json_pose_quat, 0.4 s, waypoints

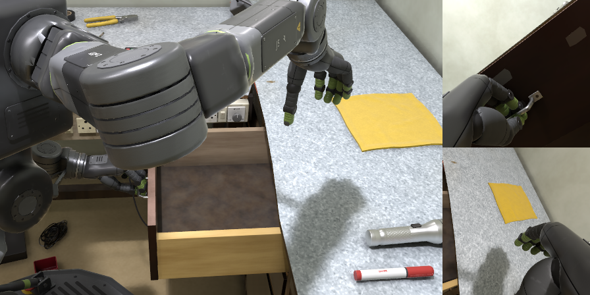R 312 -456 1018, 0 0 -100, 100 -2 0, 86, tips 15 -4 124, 21 96 126, 4 98 125, -12 98 122, -28 98 105. L 258 -92 651, 42 -49 -76, -54 55 -64, 0, tips 16 -49 121, 23 -54 125, 5 -47 122, -10 -43 56, -22 -42 51. Camera -378 -810 1487, 64 49 -60, 63 -78 4
{"right": {"position": [0.312, -0.456, 1.018], "rotation": [0.002, -0.713, -0.701, -0.001], "gripper": 0.086, "thumb": [0.015, -0.004, 0.124], "index": [0.021, 0.096, 0.126], "middle": [0.004, 0.098, 0.125], "ring": [-0.012, 0.098, 0.122], "little": [-0.028, 0.098, 0.105]}, "left": {"position": [0.258, -0.092, 0.651], "rotation": [0.109, -0.348, 0.872, -0.326], "gripper": 0.000, "thumb": [0.016, -0.049, 0.121], "index": [0.023, -0.054, 0.125], "middle": [0.005, -0.047, 0.122], "ring": [-0.010, -0.043, 0.056], "little": [-0.022, -0.042, 0.051]}}

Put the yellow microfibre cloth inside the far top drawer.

{"right": {"position": [0.372, -0.450, 1.006], "rotation": [-0.001, -0.735, -0.679, -0.001], "gripper": 0.060, "thumb": [0.016, 0.017, 0.124], "index": [0.021, 0.083, 0.126], "middle": [0.004, 0.088, 0.125], "ring": [-0.012, 0.085, 0.122], "little": [-0.028, 0.088, 0.109]}, "left": {"position": [0.257, -0.091, 0.654], "rotation": [0.109, -0.348, 0.872, -0.327], "thumb": [0.022, -0.082, 0.099], "index": [0.019, -0.034, 0.114], "middle": [0.004, -0.034, 0.113], "ring": [-0.011, -0.043, 0.056], "little": [-0.021, -0.042, 0.051]}}
